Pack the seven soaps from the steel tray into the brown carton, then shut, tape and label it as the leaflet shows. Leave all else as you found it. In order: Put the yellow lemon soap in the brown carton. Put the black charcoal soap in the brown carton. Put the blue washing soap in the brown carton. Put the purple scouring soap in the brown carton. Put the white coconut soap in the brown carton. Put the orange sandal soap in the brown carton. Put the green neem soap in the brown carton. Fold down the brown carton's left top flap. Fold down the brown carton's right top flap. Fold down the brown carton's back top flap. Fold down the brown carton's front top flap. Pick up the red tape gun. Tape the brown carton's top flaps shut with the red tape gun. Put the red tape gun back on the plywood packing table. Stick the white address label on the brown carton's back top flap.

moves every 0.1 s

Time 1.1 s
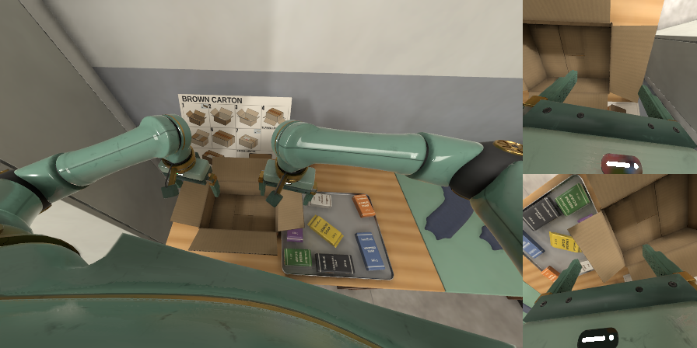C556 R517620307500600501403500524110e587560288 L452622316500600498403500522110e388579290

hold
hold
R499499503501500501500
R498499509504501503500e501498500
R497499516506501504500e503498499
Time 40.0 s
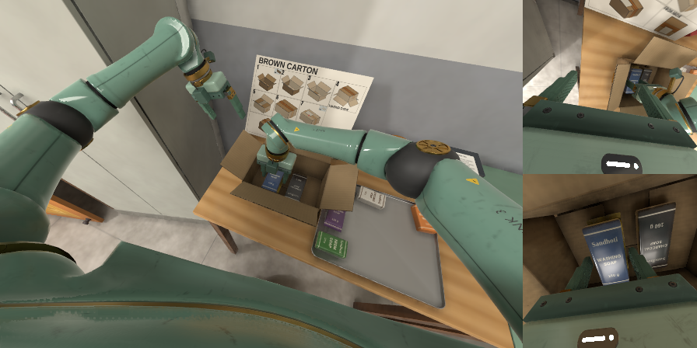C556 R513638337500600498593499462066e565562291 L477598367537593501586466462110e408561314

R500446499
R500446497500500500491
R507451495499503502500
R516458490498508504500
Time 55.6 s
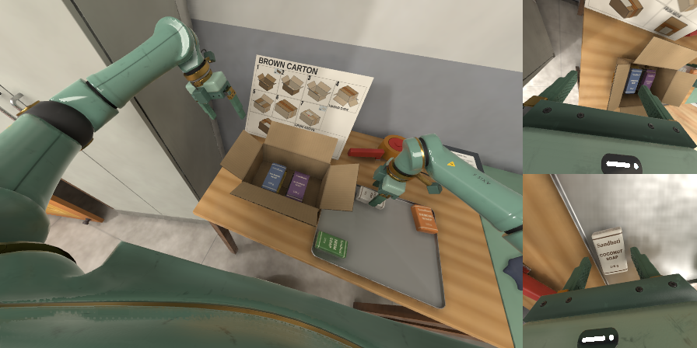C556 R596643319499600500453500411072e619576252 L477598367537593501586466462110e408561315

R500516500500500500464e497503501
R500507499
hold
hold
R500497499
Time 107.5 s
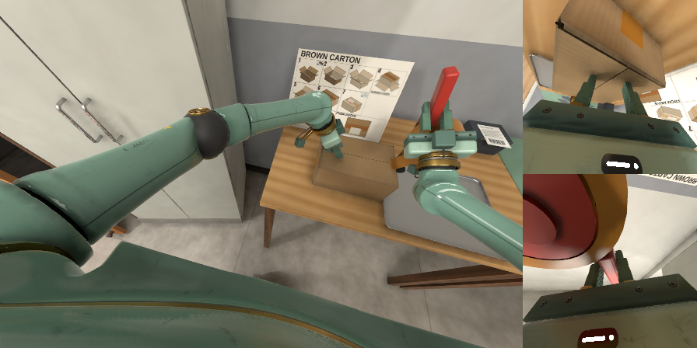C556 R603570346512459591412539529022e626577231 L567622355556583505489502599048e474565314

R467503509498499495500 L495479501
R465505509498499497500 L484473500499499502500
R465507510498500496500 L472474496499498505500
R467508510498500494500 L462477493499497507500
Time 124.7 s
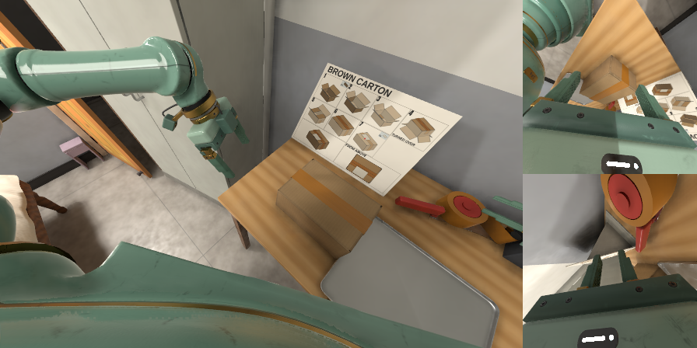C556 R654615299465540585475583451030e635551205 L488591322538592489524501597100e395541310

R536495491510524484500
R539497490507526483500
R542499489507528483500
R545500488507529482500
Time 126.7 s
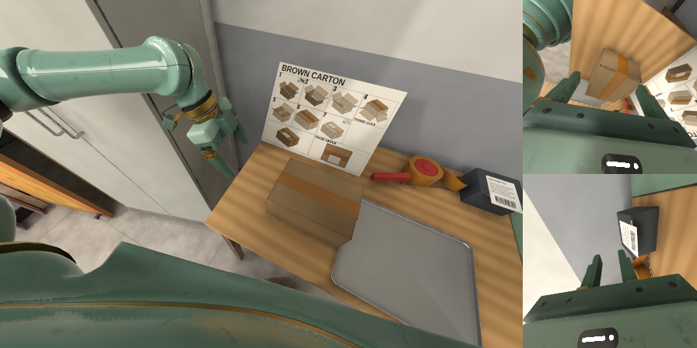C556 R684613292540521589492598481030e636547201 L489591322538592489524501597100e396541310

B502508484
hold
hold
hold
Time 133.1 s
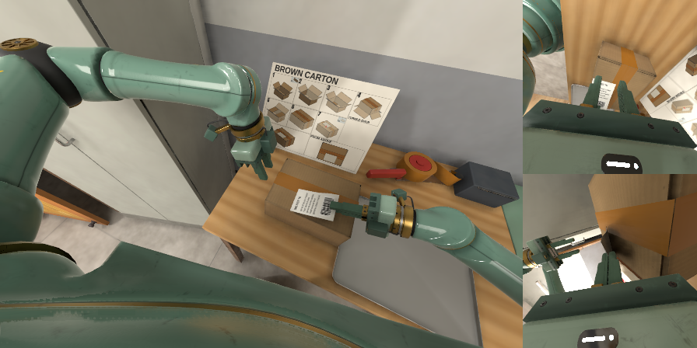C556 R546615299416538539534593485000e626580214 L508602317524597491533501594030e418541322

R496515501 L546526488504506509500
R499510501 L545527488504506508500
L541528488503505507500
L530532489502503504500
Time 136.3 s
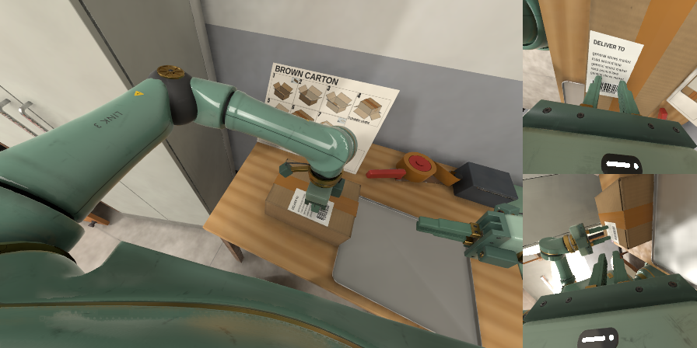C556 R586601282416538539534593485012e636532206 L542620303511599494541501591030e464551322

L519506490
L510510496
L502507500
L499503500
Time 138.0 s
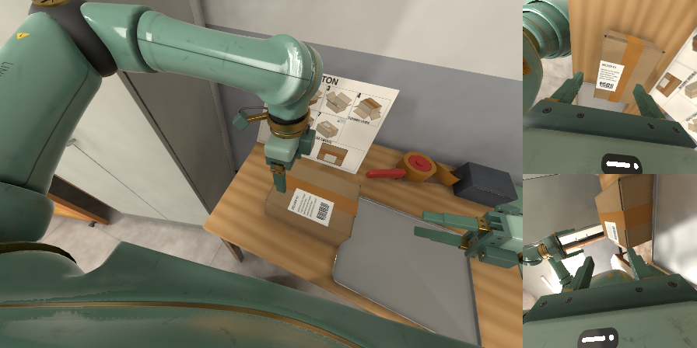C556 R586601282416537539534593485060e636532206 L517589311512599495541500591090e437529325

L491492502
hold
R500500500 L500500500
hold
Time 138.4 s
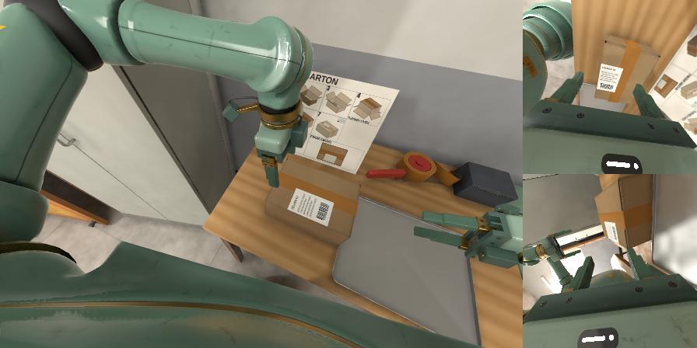C556 R586601282416537539534593485060e636532206 L514587312511599494541500591090e435528324

hold
hold
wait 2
L501500500
hold
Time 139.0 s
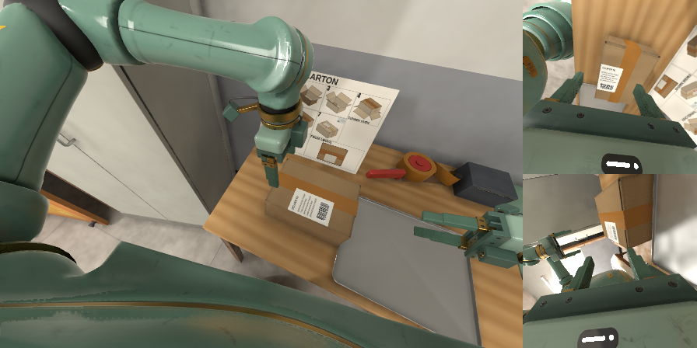C556 R586601282416538539534593485060e636532206 L515587312511599495541500591090e435528324

hold
L499499500
hold
hold
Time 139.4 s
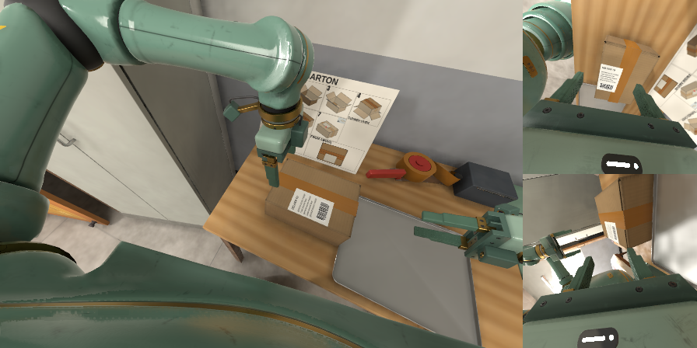C556 R586601282416537539534593485060e636532206 L515587312511599494541500591090e435528324

hold
hold
hold
hold
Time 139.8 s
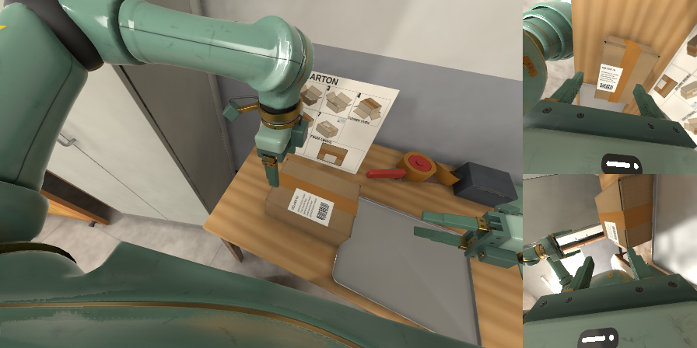C556 R586601282416537539534593485060e636532206 L515587312511599494541500591090e435528324

hold
hold
hold
hold
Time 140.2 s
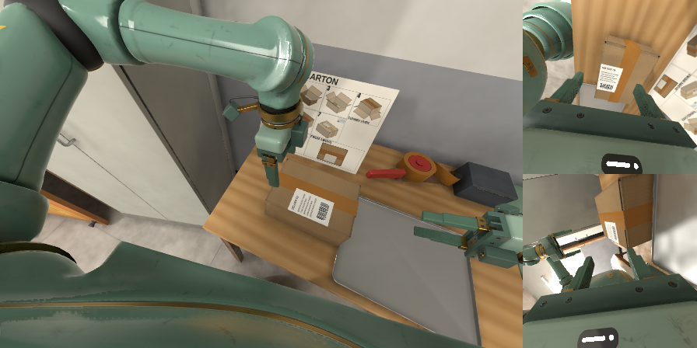C556 R586601282416538539534593485060e636532206 L515587312511599494541500591090e435528324

done
